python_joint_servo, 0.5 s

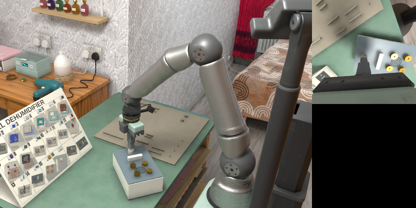R joints 2 19 -2 119 1 43 111, 468 -32 117, 0 0 -100, -90 43 0, 0. Torso joints 421. Base. Camera -121 943 921, 39 -79 -47, -88 -47 5
arm.servo_j([0.042, 0.324, -0.035, 2.073, 0.012, 0.745, 1.930])
arm.gripper.move(0.000)
torso.move(0.421)
base.move(0.000, 0.000, 0.000)

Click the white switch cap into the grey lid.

arm.servo_j([0.041, 0.356, -0.036, 2.082, 0.015, 0.703, 1.928])
